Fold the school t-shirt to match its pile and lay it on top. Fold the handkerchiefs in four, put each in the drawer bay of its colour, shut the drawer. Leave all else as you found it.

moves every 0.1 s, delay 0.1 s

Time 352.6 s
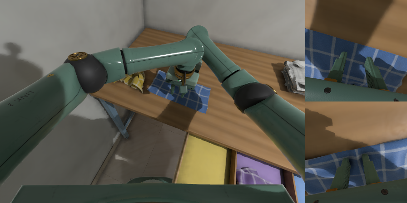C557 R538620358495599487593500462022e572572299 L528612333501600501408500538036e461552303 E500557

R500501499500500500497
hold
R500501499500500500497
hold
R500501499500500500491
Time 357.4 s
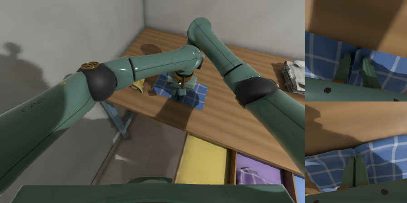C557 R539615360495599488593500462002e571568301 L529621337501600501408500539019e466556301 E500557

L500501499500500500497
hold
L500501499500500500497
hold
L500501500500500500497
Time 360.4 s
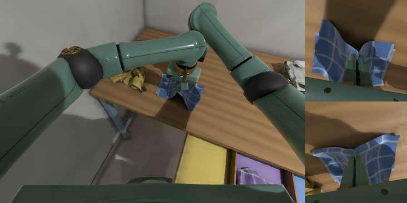C557 R538603358497600491592499462002e575564302 L528606335503600508408500538003e459549304 E500557

hold
hold
R500493499 L500492499
R499485499 L500484498501501500500
R498477498500501500500 L499477497501502500500
R498473497500502501500e509479505 L498474497501502500500
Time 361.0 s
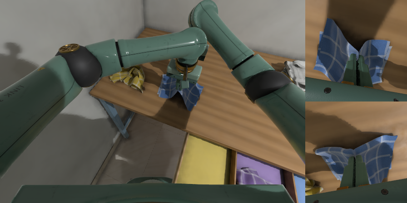C557 R538601358497600491592499462002e576563302 L528603335504600508408500539003e459547305 E500557

R499472495500503501500e512477505 L496473497500503499500
R499474494499504500500e512477503 L495473496500504499500
R498477492499505500500e512478503 L494476494501505500500
R498478490499506500500 L492479493501506500500
R497480487499509501500 L489481491500509500500
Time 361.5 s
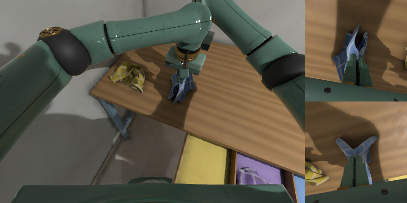C557 R537587356496600491590500456002e582551304 L526590333505599510411500545003e455539307 E500557

R496482484499512501500 L487482489500511500500
R495487483499511501500 L488485489500511500500
R496490486499509500500 L489489491500510500500
R498495492499506500500 L493494495
L498498498500502500500
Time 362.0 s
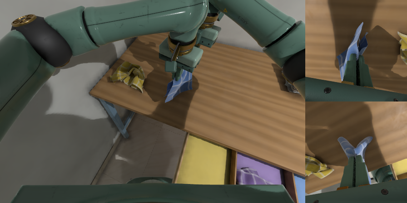C557 R536579348493599491581500441002e588545303 L520581328508599510420500560003e446535308 E500557

hold
hold
L500499499
hold
hold
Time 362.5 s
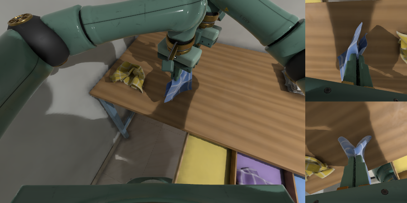C557 R535579348493599491579500439002e589544303 L520581328508599509421500561003e446535308 E500557

hold
hold
hold
B500499496
B500496488
B499491477
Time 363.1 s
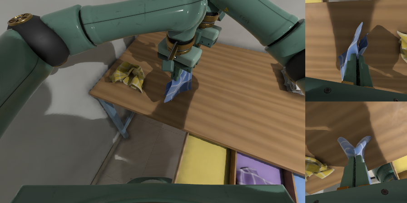C557 R535579348494599491579499439002e588544304 L520581328508599509421501561003e445535308 E500557

B498487466
R502499499500500501500 B497484456
B497481447
B497478440
B496475432
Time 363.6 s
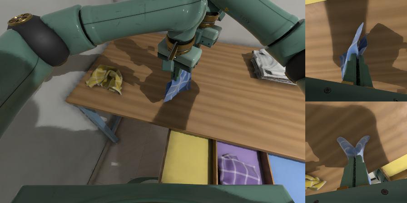C557 R535579348493599490579500439002e585544305 L520581328508599509421501561003e442535307 E500557

B495473427
B495471423
B495471420
B494470419
B494470419
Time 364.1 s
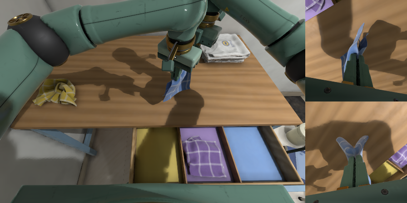C557 R535579348493599490579500439002e584544306 L520581327508599509421500561003e441535306 E500557

B495471421
B495472424
B496474429
B496476435
B496478442
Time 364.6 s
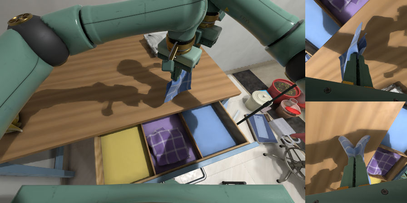C557 R535579348493599490579500439002e585544305 L520581328507599509421500561003e442535306 E500557

B497482450
B498485459
B499489470
B499493481
B500497491
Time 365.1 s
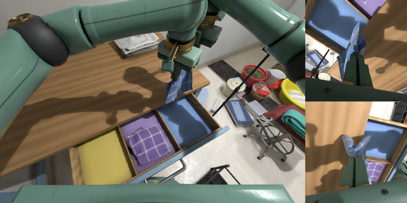C557 R535579348493599490579500439002e587544304 L520581328507599509421500561003e444535307 E500557

hold
hold
hold
hold
hold
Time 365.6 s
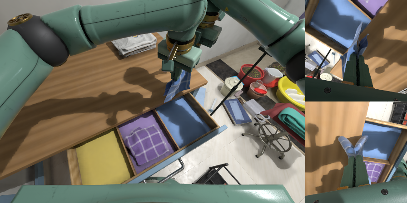C557 R535579348493599490579500439002e588544303 L520581328508599509421500561003e446535308 E500557

hold
hold
hold
hold
hold
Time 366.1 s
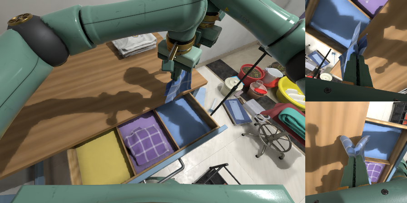C557 R535579348493599490579500439002e589544303 L520581328508599509421500561003e446535308 E500557

hold
hold
hold
hold
hold
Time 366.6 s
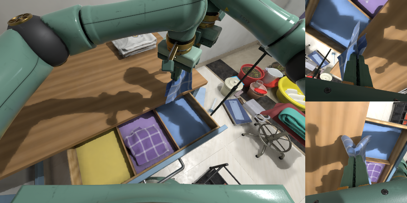C557 R535579348493599490579500439002e589544303 L520581328508599509421500561003e446535308 E500557

hold
hold
hold
hold
hold
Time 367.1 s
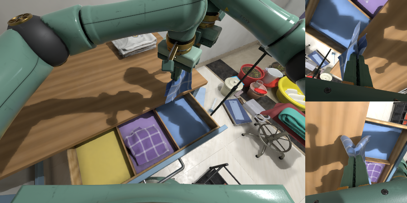C557 R535579348493599490579500439002e589544303 L520581328508599509421500561003e446535308 E500557

hold
hold
hold
hold
L499500500
R498499502501501501500 L497500503501501501500
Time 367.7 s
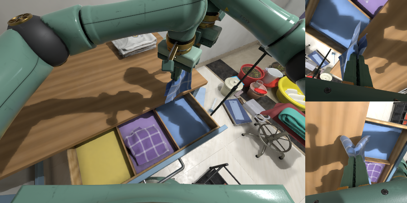C557 R535579348493599490579500439002e589544303 L520581328508599509421500561003e446535308 E500557

R497499505501503501500 L495500507501503501500
R495500508502504501500 L493500512502504502500
R494500510502505502500 L491500514502505502500
R494500510503506503500 L489500516502505503500
R494499511503506503500 L489501517503506503500
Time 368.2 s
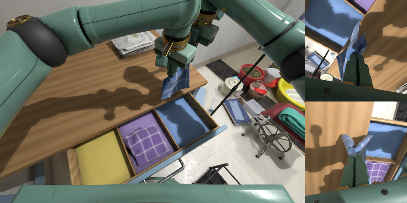C557 R533579352490599493575503434002e586545304 L516581333506599511425497566003e445536308 E500557

R494500511504507503500 L489502517503507504500
R494500510504508503500 L488502517504508504500
R495500509504508503500 L488503516504508504500
R495501508504508504500 L489503515504508505500
R495501507505509504500 L490504514504508505500
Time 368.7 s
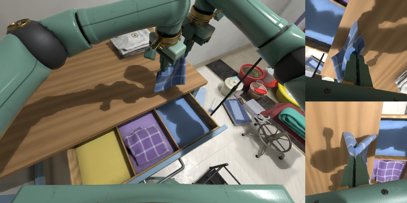C557 R530579357484599501565512425002e585547304 L510583342500599516435488575003e443537308 E500557

R497501506505510504500 L492505512504509505500
R497501504504509504500 L493505509504509505500
R497502503504509504500 L494505506504509504500
R498502501504508504500 L496506504504508504500
R499502500504507504500 L498507502504507504500
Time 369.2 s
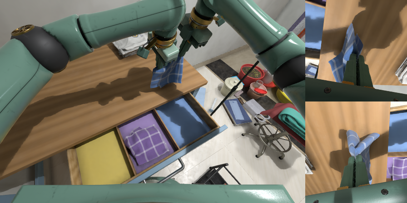C557 R528580360478597512551522417002e586551303 L506585348495597524449477583003e442540308 E500557

R501506497503504503500 L501509498503504503500
R503511495502501502500 L502511495502502502500
R504515492502500501500 L503514493502500501500
R505517490502500501500 L504516492502500501500
R506517488502500501500 L505516490502500501500
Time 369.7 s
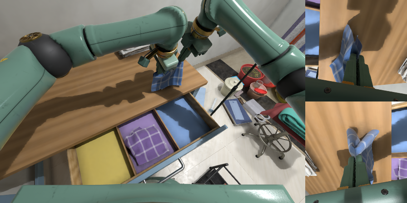C557 R530586358475595518546528416002e591557299 L507592346492596529455471584003e443543308 E500557

R506516487 L506515489
R507516486 L506513489501500500500e504511498
R508514484500500500500e512514487 L507511488
R509513482 L508512486
R510514480 L509511484
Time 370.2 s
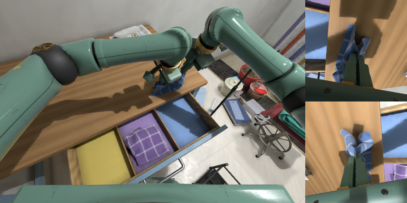C557 R534594351474594520545530416002e598564293 L511599341492595530455469584003e445549307 E500557

R511514480 L508511483
R510515480 L508512483
R509515481 L508512483499500500500
R509516481498500499500 L508512483
R509517482497500499500 L508513484498500499500
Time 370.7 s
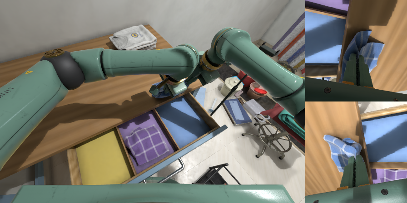C557 R539602341474594520545530416002e606569285 L515606332492595530455470584003e448552306 E500557

R509517483497500498500 L508514485497500498500
R508517484496500498500 L508515485496500498500
R508516484496500498500 L508515485496500498500
R509517485496500498500 L508515485496500498500
R509518486497500498500 L507515486497500498500
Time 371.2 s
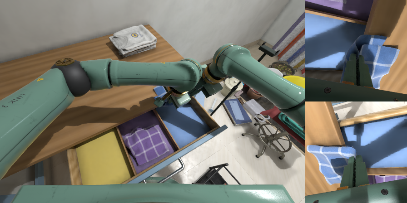C557 R543611332477596514546523414002e611572279 L519614324495597524454476585003e450557304 E500557

R508518486497500498500 L507515486497501498500
R507517486497500498500 L506515486496501498500
R507517486496500498500 L506515486496500498500
R506517486496500498500 L506514487497500498500
R506517487496500498500 L507514488497500498500
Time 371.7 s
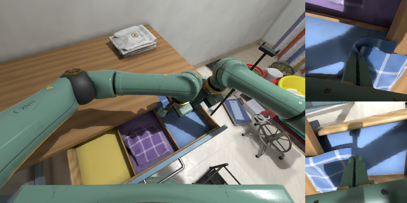C557 R548621325481598508547516413002e614574274 L523622317498598518453483587003e452563302 E500557

R506516487497500498500 L506514488497500498500
R506515488497500498500 L506514488497500498500
R506514488497500498500 L506514488497500498500
R507514487497500499500 L506514488497500498500
R507513487497500499500 L506514487497500498500
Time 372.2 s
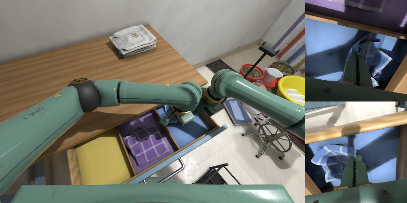C557 R551630318484599502547509412002e615576270 L526630311501599512453490588003e454568299 E500557

R507512487497500498500 L507513487497500498500
R507512488497500498500 L507513487497500498500
R507511488 L506511488498500499500
R507510488498500499500 L506510488498500499500
R506508488498500499500 L506508488498500499500
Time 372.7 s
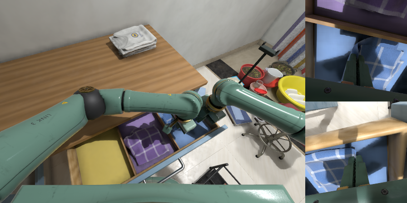C557 R555636312486599497547504412002e617577266 L530637304504600507453495588003e456573296 E500557

R505507488498500499500 L505507488498500499500
R505506488498500499500 L505506489
R504506489 L505505490499500499500
R504505491499500499500 L504504491499500499500
R503504493 L503503492499500499500
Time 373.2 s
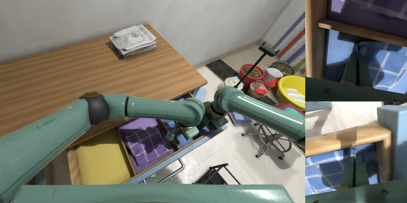C557 R557640306488599494548501412002e619577262 L533641299505600505452498588003e458576294 E500557

R503503495 L503503493
R503502496499500500500 L503503495499501500500
R502501497
L500500499
hold
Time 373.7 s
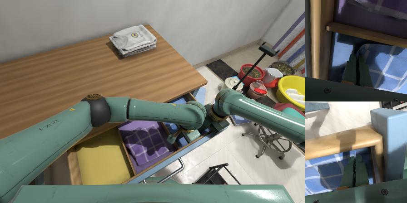C557 R559642304488599493548500412002e620577261 L534642296506600503453500588003e459578293 E500557

hold
R500499500500500500516 L500499500500500500515
hold
hold
L500500499
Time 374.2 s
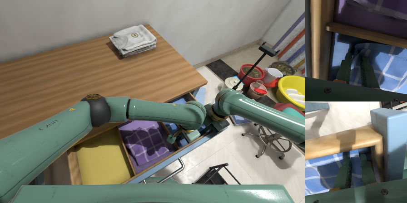C557 R559642304488599493548499412018e620577261 L534642296506600503453500588018e459578293 E500557

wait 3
R500499499 L500498499
R500498499 L501497498
R500497499 L502497497
R500496499 L502496496
R500495499 L501495496
R500493500 L501494496
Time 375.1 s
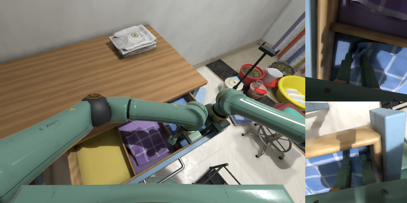C557 R559641304488599493548500412018e621576261 L535641295506600503453500588018e460577293 E500557

R500492500 L502493496
R500490500 L502491496
R500488500499500499500e500498502 L502489496499500499500
R500486500 L501488496498500499500
R500484500498500499500 L501486497498500499500
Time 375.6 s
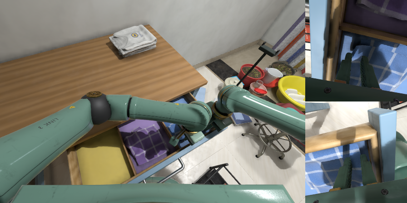C557 R559636304488599493547499412018e621575261 L536637293507600503453501588018e460575294 E500557

R501482501498500499500 L501483498
R500480503499497500500 L499482499499503500500e498495504
R500480504500495501500 L496482500500507500500e496494505
R500481507500494501500 L492482502501509500500
R500481510500494502500 L490481503501510501500
